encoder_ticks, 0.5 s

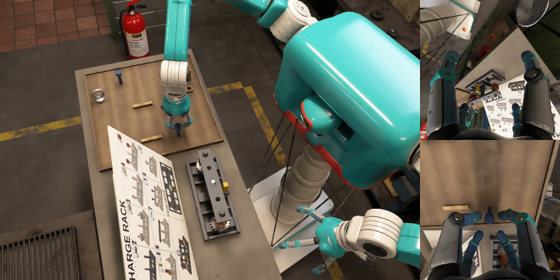R joints 113 67 -124 114 -74 54 117, 421 -289 102, 1 0 -100, -46 89 0, 40, tips 0 -27 123, 26 0 123, 0 26 123, -26 0 123. L joints 123 88 -119 138 -74 44 134, 351 231 188, 18 -36 -92, 33 90 -28, 126, tips 0 73 123, 73 0 123, 0 -73 123, -73 0 123. Torso joints 453. Camera 699 290 1005, -31 -43 -85, -85 53 3
3328,2812,641,3342,1212,2668,3378,40,0,-27,123,26,0,123,0,26,123,-26,0,123,3442,3052,691,3612,1202,2552,3571,126,0,73,123,73,0,123,0,-73,123,-73,0,123,453

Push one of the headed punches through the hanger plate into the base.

3309,2796,637,3336,1198,2651,3394,31,0,-24,122,23,0,122,0,23,122,-23,0,122,3442,3052,691,3613,1202,2552,3571,126,0,73,123,73,0,123,0,-73,123,-73,0,123,453
